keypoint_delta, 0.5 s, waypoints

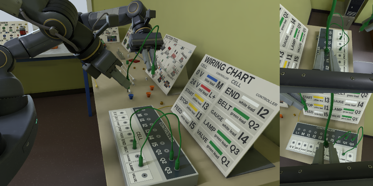R -44 208 518, 54 76 35, 54 0 -84, 11. L 40 207 654, 21 71 -67, -95 0 -30, 11. Base. Camera 1267, 0 42 91, 100 0 0

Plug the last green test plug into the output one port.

R500500500507500491495500509 L500500500511500504491500497 B500411500
